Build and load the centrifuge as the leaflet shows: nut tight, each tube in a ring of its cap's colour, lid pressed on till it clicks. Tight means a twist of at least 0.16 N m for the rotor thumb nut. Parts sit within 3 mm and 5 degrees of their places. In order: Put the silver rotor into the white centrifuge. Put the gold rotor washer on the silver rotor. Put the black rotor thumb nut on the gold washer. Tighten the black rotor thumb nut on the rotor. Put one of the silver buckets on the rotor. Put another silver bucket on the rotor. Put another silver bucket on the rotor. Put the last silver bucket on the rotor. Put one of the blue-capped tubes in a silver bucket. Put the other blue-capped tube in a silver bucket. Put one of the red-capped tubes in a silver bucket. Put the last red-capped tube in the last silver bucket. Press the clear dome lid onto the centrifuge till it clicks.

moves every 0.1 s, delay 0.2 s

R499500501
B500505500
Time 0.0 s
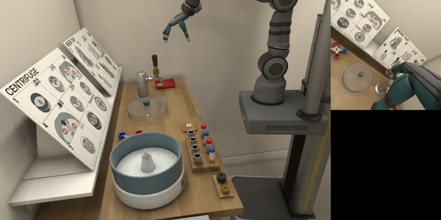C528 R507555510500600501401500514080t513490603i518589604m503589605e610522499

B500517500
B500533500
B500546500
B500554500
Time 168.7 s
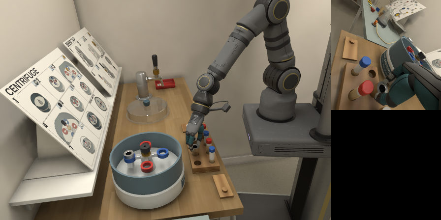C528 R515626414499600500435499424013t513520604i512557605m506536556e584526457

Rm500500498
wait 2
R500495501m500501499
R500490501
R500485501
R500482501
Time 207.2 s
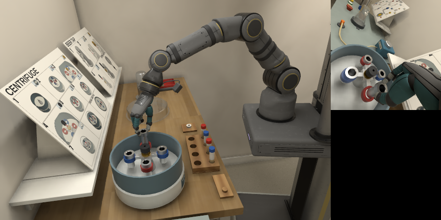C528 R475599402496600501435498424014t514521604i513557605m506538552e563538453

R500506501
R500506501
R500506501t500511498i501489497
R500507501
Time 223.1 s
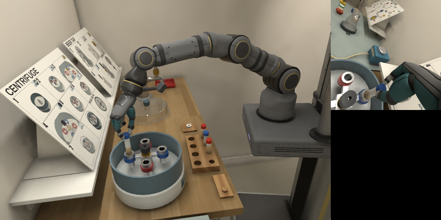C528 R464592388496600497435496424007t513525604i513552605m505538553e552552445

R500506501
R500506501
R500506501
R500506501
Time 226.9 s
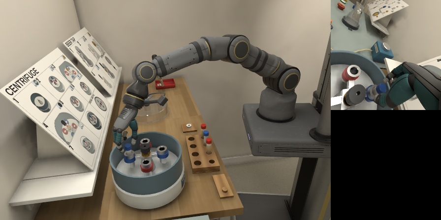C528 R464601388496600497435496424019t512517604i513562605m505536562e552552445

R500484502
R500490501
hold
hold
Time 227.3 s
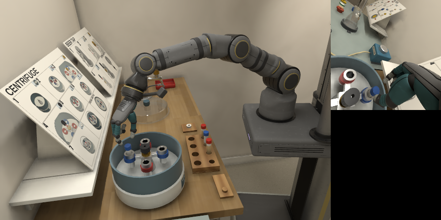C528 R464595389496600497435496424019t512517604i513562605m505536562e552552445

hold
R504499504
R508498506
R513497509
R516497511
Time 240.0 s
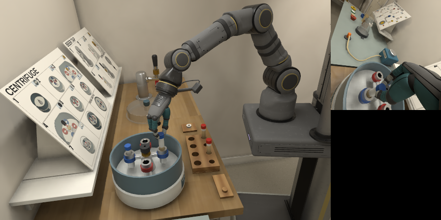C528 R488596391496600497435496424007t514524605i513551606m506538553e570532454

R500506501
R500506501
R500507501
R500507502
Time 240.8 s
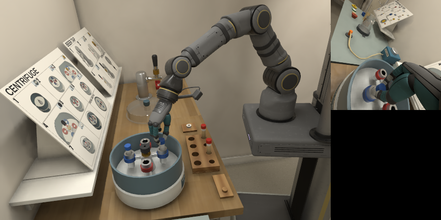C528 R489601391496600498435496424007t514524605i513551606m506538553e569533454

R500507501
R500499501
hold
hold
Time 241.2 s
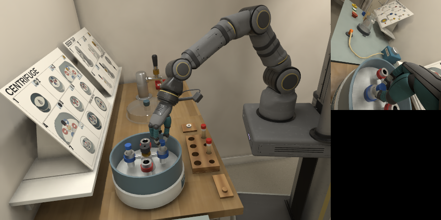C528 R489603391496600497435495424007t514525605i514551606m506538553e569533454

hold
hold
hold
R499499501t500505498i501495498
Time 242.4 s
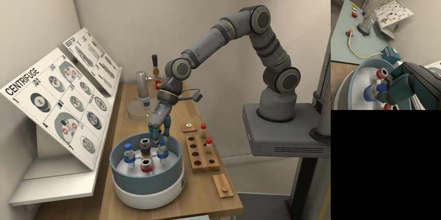C528 R488602391496600498435496424012t514521605i513555606m506538553e569533454

Rm500499506
Rm500500505
Rm500501504
hold
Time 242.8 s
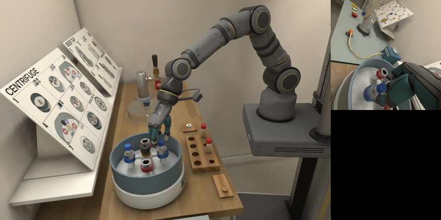C528 R488602391496600498435496424019t513517605i513561606m506535560e569533454

hold
R500497501
R500490501
R500483501
R500478501
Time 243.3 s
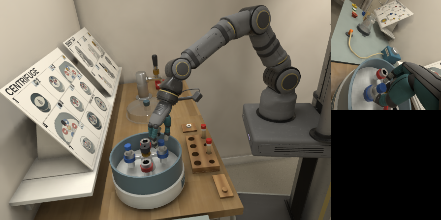C528 R488601391496600498435496424019t513517605i513562606m506536562e569533454

R500480501
R500487501
hold
R500498501
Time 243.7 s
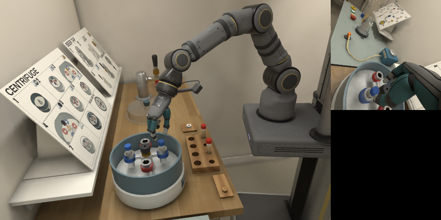C528 R489595391496600498435496424019t513517605i513562606m506536562e571532454

hold
hold
R504498504
R509497507
R515496510
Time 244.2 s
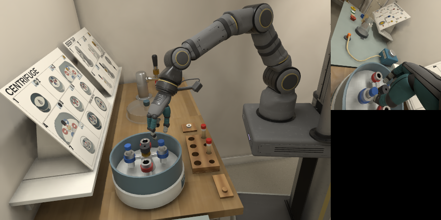C528 R489595391496600498435496424019t513517605i513562606m506536562e571532454

R518495512
R521495514500500499500
R523496516
R525497517501500499500
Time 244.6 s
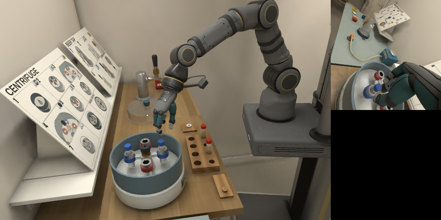C528 R495593395496600497435495424019t513517605i513562606m506536562e577528457

R527498518501499499500
R528498518
R528498519501500498500
R528499519
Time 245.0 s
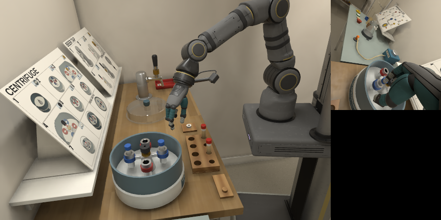C528 R504592401497600498435496424019t513517605i513562606m506536562e587525459

R529500519
R530504519501500499500
R531509519
R530515519501500499500
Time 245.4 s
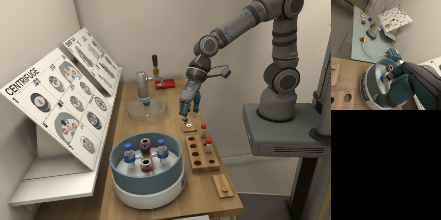C528 R515593407498600499435498424019t513517605i513562606m506536562e599523460

R527520517501500498500
R520523514
R514524510
R508525507
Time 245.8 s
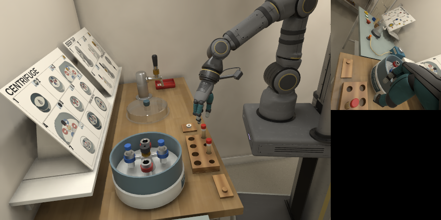C528 R524599413499600500435499424019t513517605i513562606m506536562e607523461

R505525504
R503525503
R501523502
R500521502
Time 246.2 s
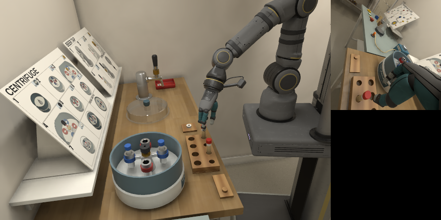C528 R527608414500600500435500424019t513517605i513562606m506536562e606523461

R500517501
R500511501
hold
hold
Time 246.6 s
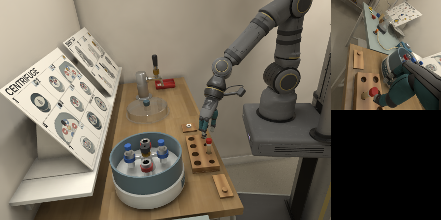C528 R527615414500600500435500424019t513517605i513562606m506536562e602523461

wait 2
R500502500
R500504500
R500506500
R500507501
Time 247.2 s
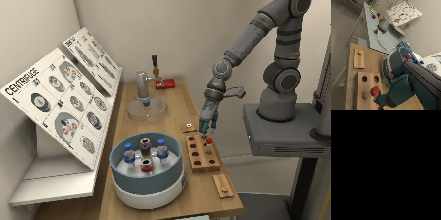C528 R527615414500600500435500424019t513517605i513562606m506536562e601523461

R500507501
R500507501
R500507501
R499507501
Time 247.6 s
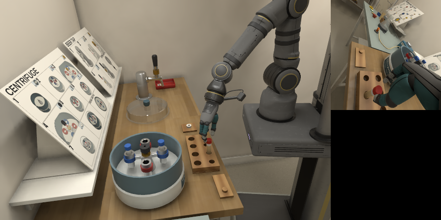C528 R527618414500600500435500424019t513517605i513562606m506536562e599523461

R499506501
R499506501
hold
hold
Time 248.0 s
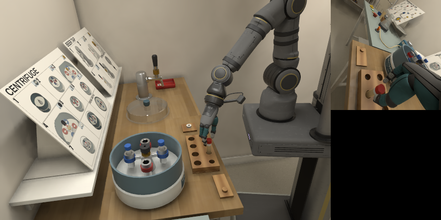C528 R527620414500600500435500424019t513517605i513562606m506536562e597523460

hold
Rt500503500i500496500
Rt500506500i500493500
Ri500493500
Rt500506500i501493500
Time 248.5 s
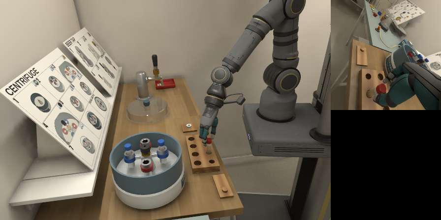C528 R527621414500600500435500424015t513519605i513558606m506536562e597523460

Rt500505500i501493500
Rt500505500i501493500
Rt500503499i500496499
Rt500507498i501492497m500500499
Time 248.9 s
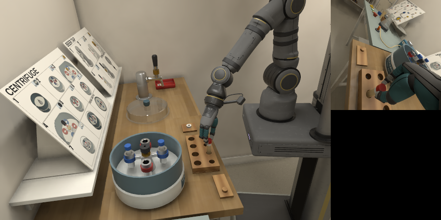C528 R527621414500600500435500424008t513524605i513552607m506536562e597523460

Rt501511497i502489496m500500497
Rt501511497
Rt501512497i501489497m500500497
Rm500500497
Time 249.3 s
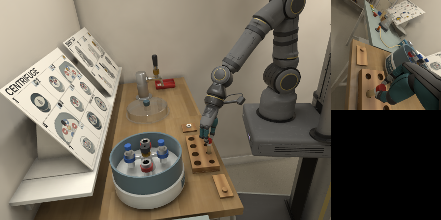C528 R527621414500600500435500424007t513524605i514551606m506537560e597523460

hold
hold
Ri502489496m500500497
hold
hold
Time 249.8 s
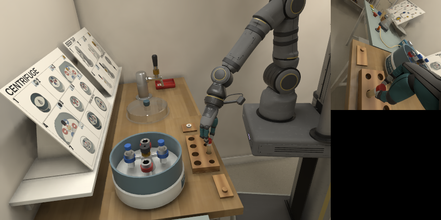C528 R527621414500600500435500424007t513524605i513551606m506537556e597523460

Rm500501498
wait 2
R500496500
R500491500
R500486501
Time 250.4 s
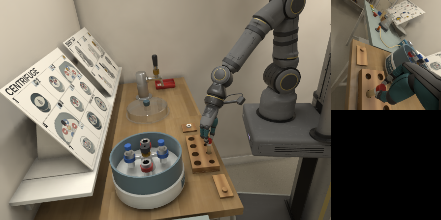C528 R527620414500600500435500424007t513524605i513551606m506538553e597523460

R500483501
R500480501
R499478501
R499476501
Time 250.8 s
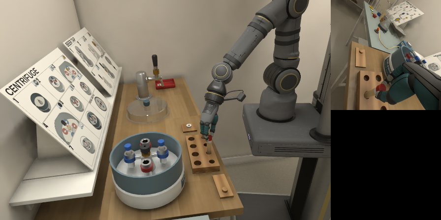C528 R527616414499600500435500424007t513524605i513551606m506538553e601523461

R499474500
R499472500
R498470500
R496469498
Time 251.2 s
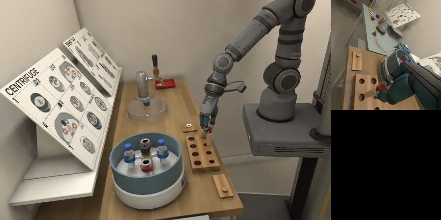C528 R527607414500600500435500424007t513524605i513551606m506538553e607523461

R494469495
R489469490
R485470485
R481473482
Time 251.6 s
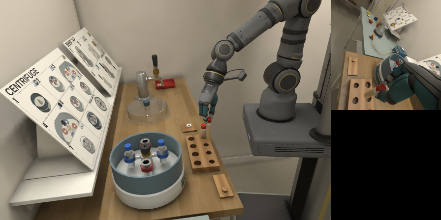C528 R526597413500600500435500424007t513524605i513551606m506538553e610523461

R479478480
R478485479
R477491477
R476495475
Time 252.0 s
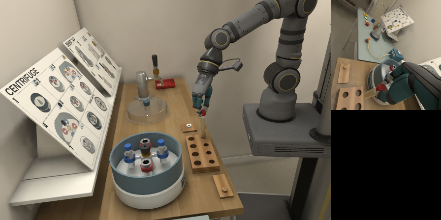C528 R520588406500600500435500424007t513524605i513551606m506538553e602523460

R475496474
R474497473
R473498473
R472499474
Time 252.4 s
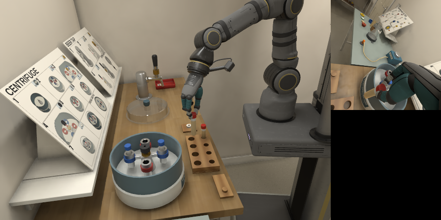C528 R511586397500600501435500424007t513524605i513551606m506538553e590524459

R473500476
R473500478
R474500480
R474500482
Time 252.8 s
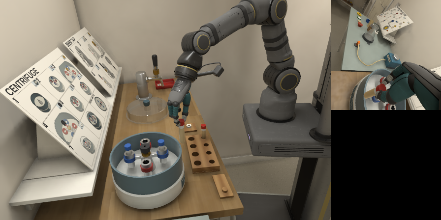C528 R501585388500600501435500424007t513524605i513551606m506538553e578528455

R474501483
R475501486
R476501489
R477501492
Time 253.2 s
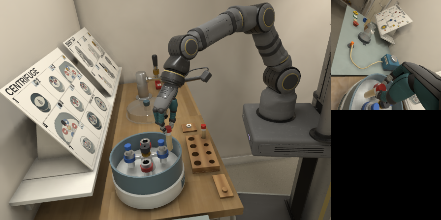C528 R492586381500600500435500424007t513524605i513551606m506538553e568534451

R478502493
R479502495
R481502496
R483501498
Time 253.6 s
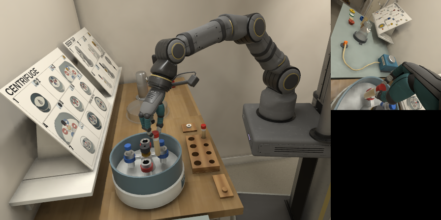C528 R484586378500600500435500424007t513524605i513551606m506538553e561541447

R486501499
R491501500
hold
hold
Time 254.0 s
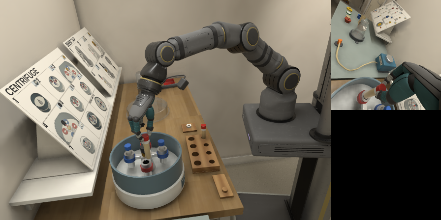C528 R478587377500600500435500424007t513524605i513551606m506538553e557546444

hold
R500499501500500501500
R500501502
R500504502499500501500
R499506502499500501500
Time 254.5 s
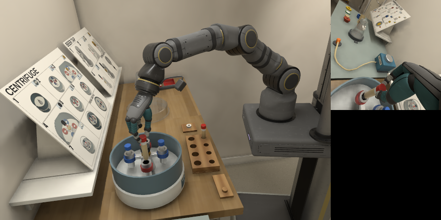C528 R478588377499600500435500424007t513524605i513551606m506538553e557546444

R499506502
R500506501
R500506501
R500507501
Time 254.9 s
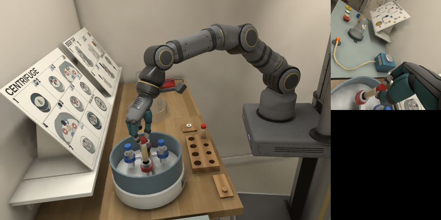C528 R477590377498600500435499424007t513524605i513551606m506538553e557545445

R500507502
R500507502
R500506502
R500505501
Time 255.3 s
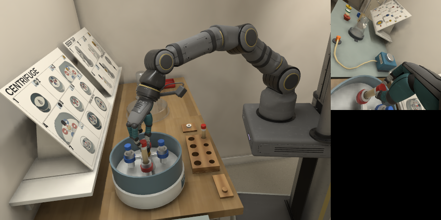C528 R477592377498600500435499424007t513524605i513551606m506538553e557545445

R500506501
R500506501
R500506502
R500506502
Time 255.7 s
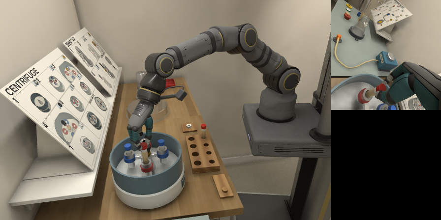C528 R477595377498600500435498424007t513524605i513551606m506538553e557545446

R500506501
R500507501
R500507501
R500507501
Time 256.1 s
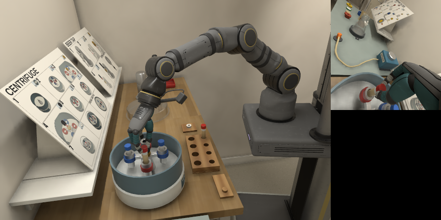C528 R477597377498600500435498424007t513524605i513551606m506538553e557546446

R500506501
R500506501
R500506501
R500506501
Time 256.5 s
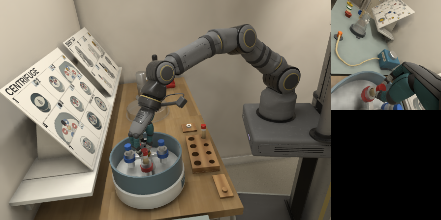C528 R477600377498600500435498424007t513524605i513551606m506538553e556546446

R501507501
R501506501
R500506501
R500499501
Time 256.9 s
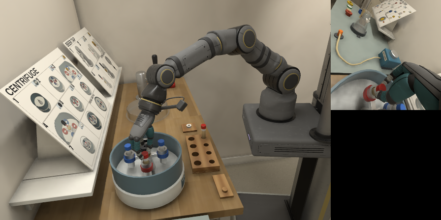C528 R477602377498600500435498424007t513524605i513551606m506538553e556546446

hold
hold
Rt502512497i501490497
hold
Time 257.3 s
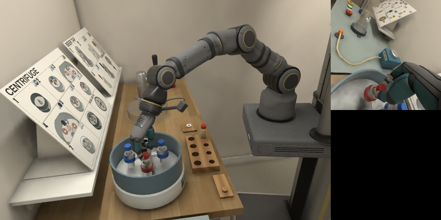C528 R477602377498600500435498424007t513525605i513551606m506538553e556546446

hold
Rt501509498i501492498
Rt500503499i500497499
Rt500499500i500500499
